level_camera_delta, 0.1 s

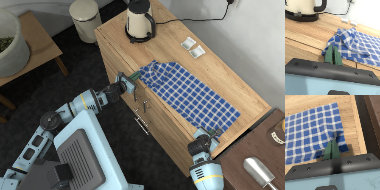R 322 1237 335, 49 71 51, 72 0 -70, 2. L -47 1239 664, 63 32 71, 75 0 -66, 4. Camera 1767, -2 92 40, 100 2 0

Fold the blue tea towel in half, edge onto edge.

R504479507501497496498 L492480503501497501496
